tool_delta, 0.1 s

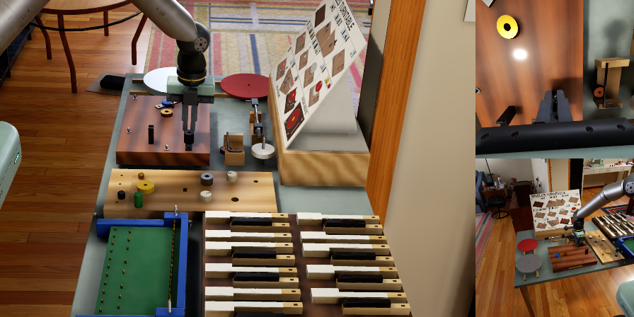R -78 836 1544, -3 100 0, 100 3 4, 7. Base. Camera 1673, 2 51 86, 100 -5 0

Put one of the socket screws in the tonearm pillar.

R500500502500500500493 B500500500
